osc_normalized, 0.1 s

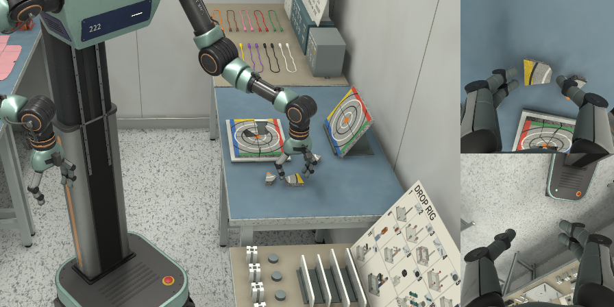R 236 -321 164, 0 2 -100, -19 98 2, 70, tips 0 -44 146, 12 43 147, -12 43 147. L 531 328 36, 0 2 -100, -49 -87 -2, 61, tips 0 40 145, 12 -38 146, -12 -38 147. Base. Camera 1314 -834 1111, -54 60 -59, 72 69 4

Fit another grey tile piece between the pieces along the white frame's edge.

[0.000, 0.000, 0.000, 0.000, 0.000, 0.000, -0.12, 0.000, 0.000, 0.000, 0.000, 0.000, 0.000, 0.000, 0.000, 0.000, 0.002, 0.000, -0.022, 0.000, 0.000, 0.000, 0.03, 0.000, 0.000, 0.000, 0.000, 0.000, 0.000, 0.000, 0.000, 0.000, 0.000, 0.000, 0.000]
